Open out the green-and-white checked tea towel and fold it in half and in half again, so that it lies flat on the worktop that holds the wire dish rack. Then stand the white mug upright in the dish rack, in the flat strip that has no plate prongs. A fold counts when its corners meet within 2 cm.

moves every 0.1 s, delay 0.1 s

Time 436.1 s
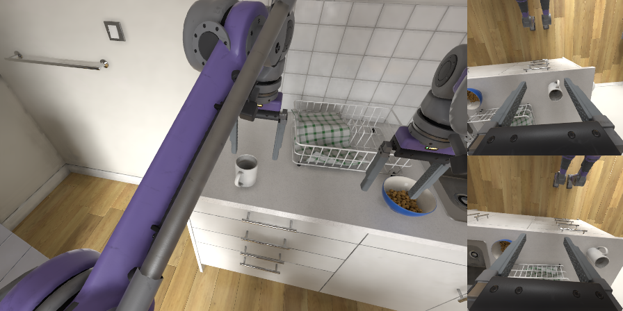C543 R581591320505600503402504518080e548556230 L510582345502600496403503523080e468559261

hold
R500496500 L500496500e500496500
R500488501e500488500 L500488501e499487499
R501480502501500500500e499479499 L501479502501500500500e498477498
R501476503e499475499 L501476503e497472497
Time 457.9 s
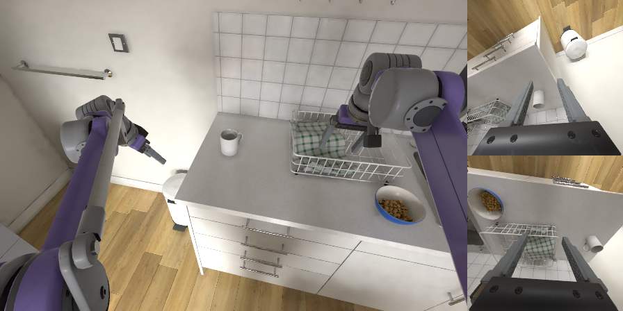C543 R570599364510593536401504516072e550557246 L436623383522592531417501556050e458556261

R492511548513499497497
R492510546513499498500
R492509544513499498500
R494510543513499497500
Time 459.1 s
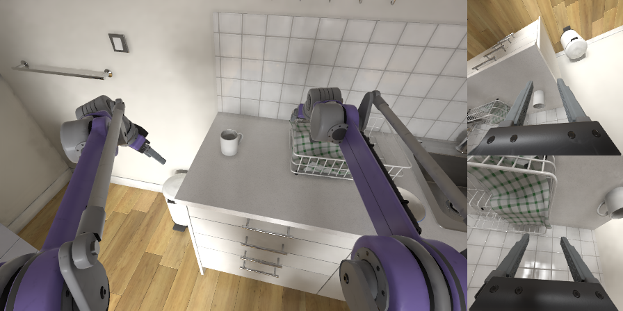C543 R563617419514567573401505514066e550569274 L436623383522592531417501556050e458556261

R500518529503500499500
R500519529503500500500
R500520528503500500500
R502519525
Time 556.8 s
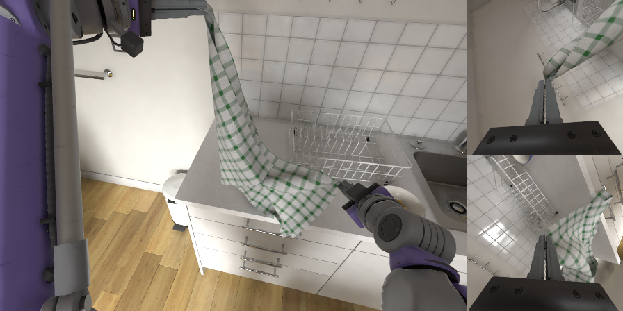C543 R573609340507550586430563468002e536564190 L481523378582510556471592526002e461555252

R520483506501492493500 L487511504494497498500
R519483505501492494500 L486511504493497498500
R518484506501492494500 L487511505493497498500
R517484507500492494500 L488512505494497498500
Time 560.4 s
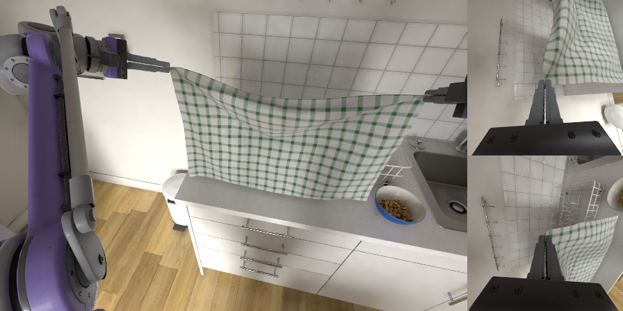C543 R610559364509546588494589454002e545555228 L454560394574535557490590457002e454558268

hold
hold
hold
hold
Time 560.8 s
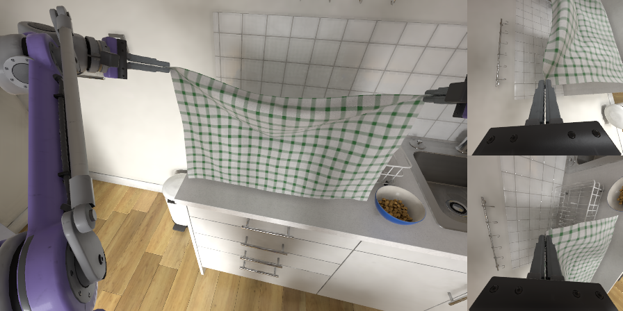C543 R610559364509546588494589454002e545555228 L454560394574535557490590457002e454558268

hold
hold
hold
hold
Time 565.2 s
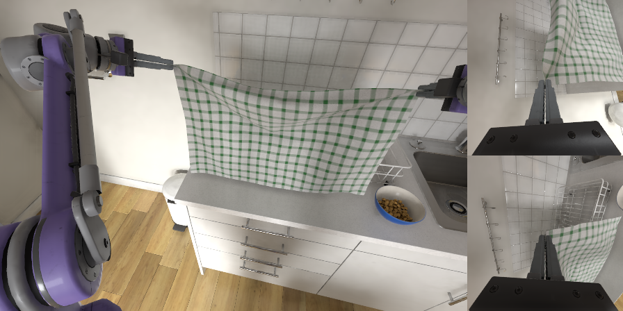C543 R611560372510544589493590456002e548555233 L454562402573535559491591459002e452560274

R502501510 L501502509
R502502510 L500502510501499500500
R502502509 L500501510
R502502509501500499500 L500501510
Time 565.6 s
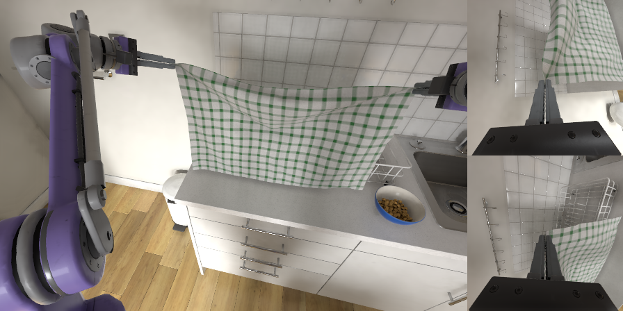C543 R612560376510543590494590457002e550555236 L454563406572534560491591459002e451561277

R502501510 L500502509500499501500
R502501510501501500500 L500502509
R502501509501501500500 L501502510501499500500
R502502509501500499500 L501502510
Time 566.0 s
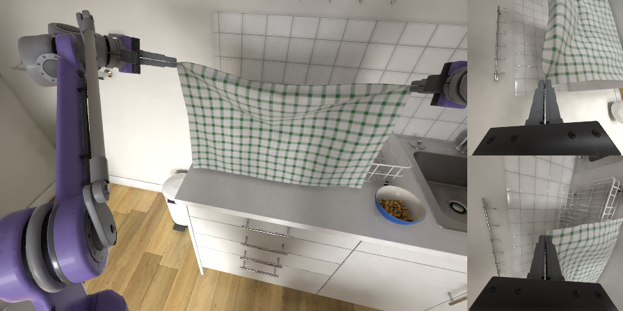C543 R613561381511542590494591458002e552556239 L454563411571535561491591459002e450563280

R502502508501500499500 L501502509
R502501507 L500501508
R502501505501500500500 L500501505
R501501504 L500501503500499500500
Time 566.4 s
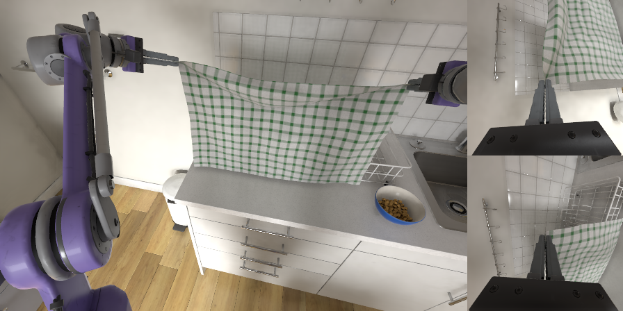C543 R614562384512541590495591459002e553556241 L455564415571534562491591460002e449564284

L500500502
hold
hold
hold
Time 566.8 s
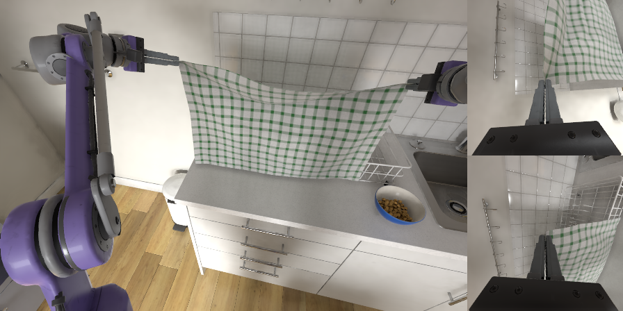C543 R614562385511540591495591460002e553556242 L455564416571534562491591460002e449565284

hold
hold
hold
hold
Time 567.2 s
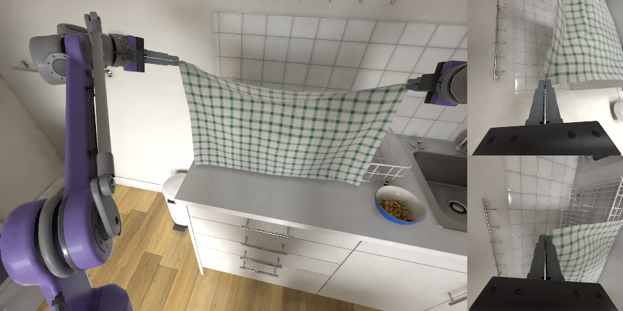C543 R614562385511540591495591460002e553556242 L455564416571534562491591460002e449565284

hold
hold
hold
hold
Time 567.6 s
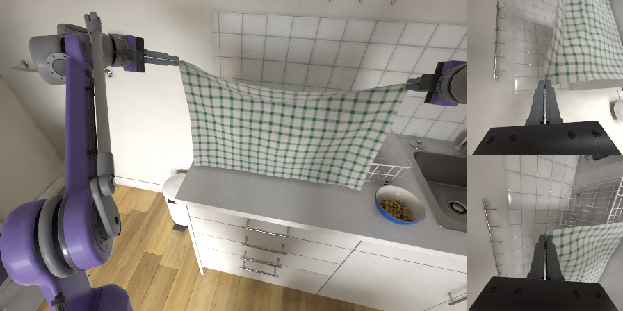C543 R614562385511540591495591460002e553556242 L455564416571534562491591460002e449565284

hold
hold
hold
hold
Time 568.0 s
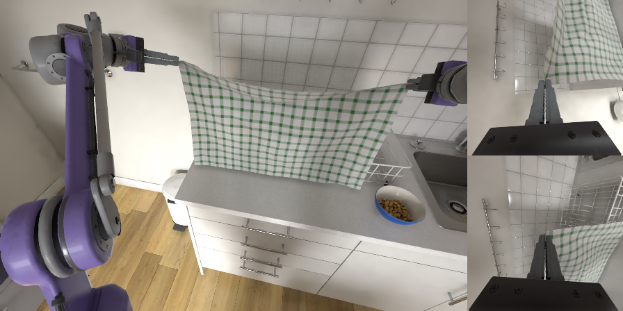C543 R614562385511540591495591460002e553556242 L455564416571534562491591460002e449565284

hold
hold
hold
hold
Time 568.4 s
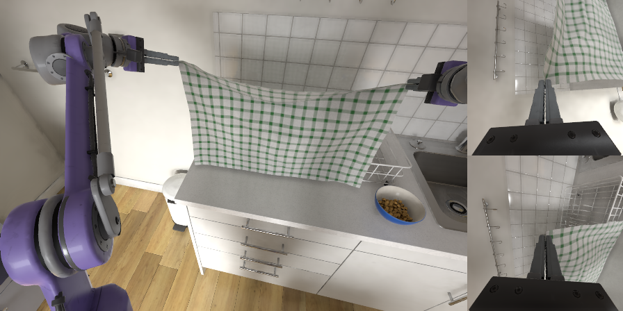C543 R614562385511540591495591460002e553556242 L455564416571534562491591460002e449565284

hold
hold
hold
hold
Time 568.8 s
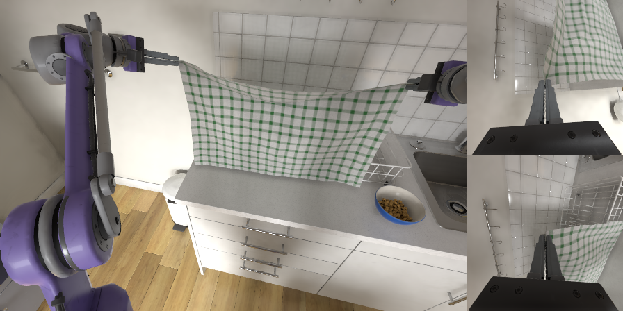C543 R614562385511540591495591460002e553556242 L455564416571534562491591460002e449565284

R500504495499500500500 L498504496499501500500
R500509490497500500500 L496509491497502500500
R499515485495500501500 L494514486495503500500
R498518481494500501500 L494518482493504499500
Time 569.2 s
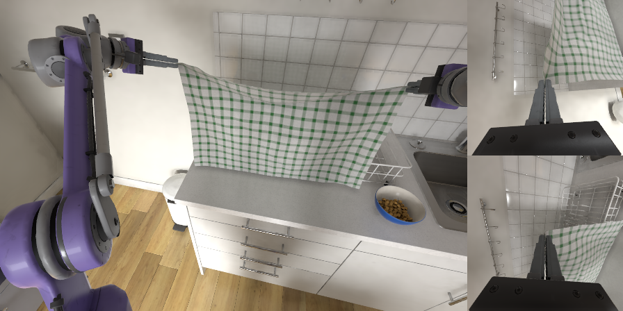C543 R614564383511542590495591458002e552556240 L454566414571535561491591459002e449564283

R497521478495500501500 L494520478493503499500
R495521477495500501500 L494520476494502501500
R495520476494500501500 L495520475494501501500
R495520475494500502500 L495519475494501501500
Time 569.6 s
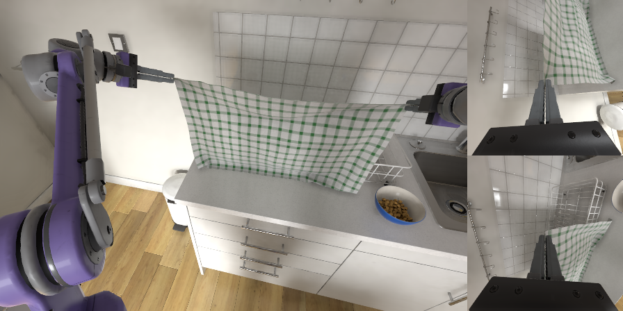C543 R613572376511548587493588452002e549555234 L452573406574539555490587452002e450562278

R494520475494500501500 L495519475495502501500
R493520475495500501500 L494519474495502500500
R493520474495500501500 L494520474494501500500
R494520474494500501500 L493520474494501501500
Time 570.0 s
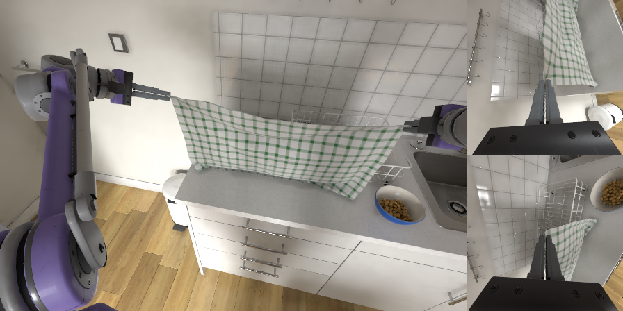C543 R610581364510556582491583445002e544555227 L449582394575543550488583445002e452559270

R494520474494500501500 L493520475494501501500
R495521475494500501500 L494519476494501501500
R495521475495500501500 L494519475495502501500
R494520475495500502500 L495519475495502500500
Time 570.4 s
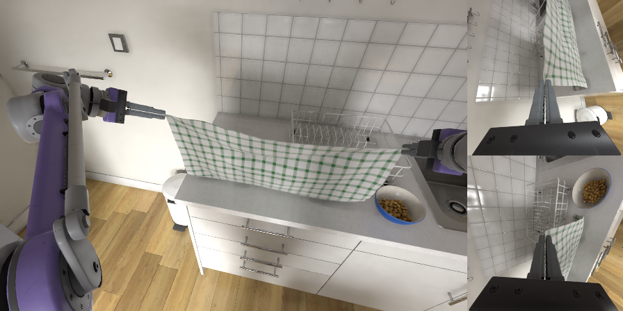C543 R608590353509562578490578439002e539555220 L446591383575548545487578439002e454557264

R494520475496500501500 L495519475495501500500
R495520475496500501500 L495520475496501500500
R495521475496500501500 L495521476496502500500
R495522476496500501500 L495521477495502500500
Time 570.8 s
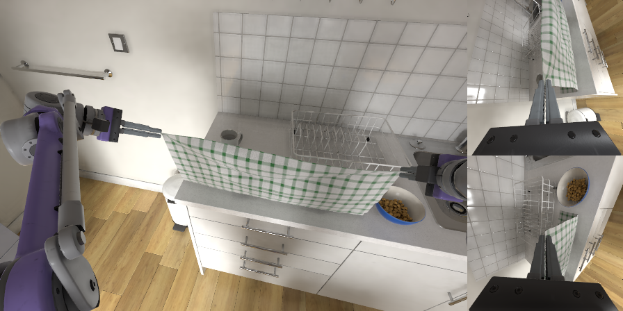C543 R606599342508566574489575434002e534556214 L444599372576550541486574434002e456556259

R495521476496500501500 L494521477495502500500
R495521476495500501500 L493521476496501499500
R496521476495500501500 L494521476496501499500
R495521476496500501500 L495521476495502500500
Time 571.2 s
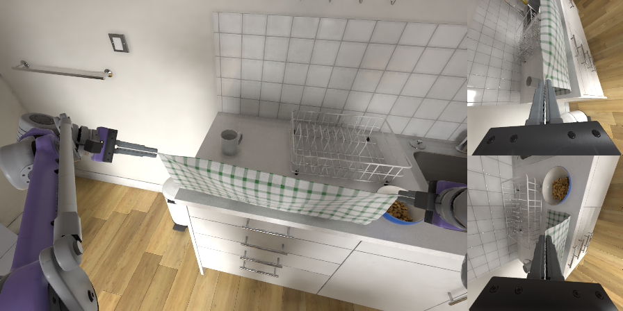C543 R604608331507571570488571430002e529558209 L442608362577552536486570430002e458555256

R494523476496500501500 L496521477495502500500
R494523477496500501500 L496522477496501500500
R494523477496500501500 L496522477496501500500
R495522477496500500500 L496522477496501501500
